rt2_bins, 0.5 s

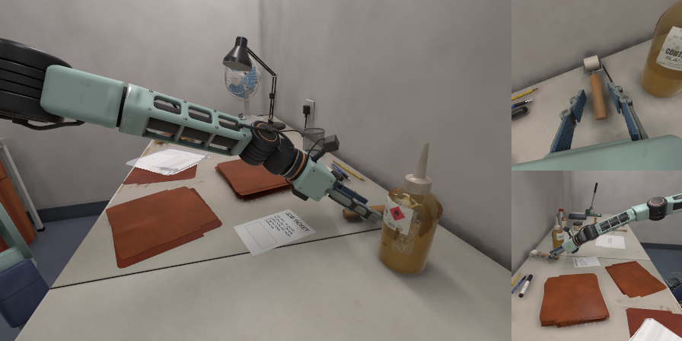R 678 613 28, 66 48 -58, 59 -81 0, 52. Camera 751 92 330, -52 76 -39, 83 55 -5

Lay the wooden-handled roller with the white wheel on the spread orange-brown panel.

0 128 128 128 128 128 128 232
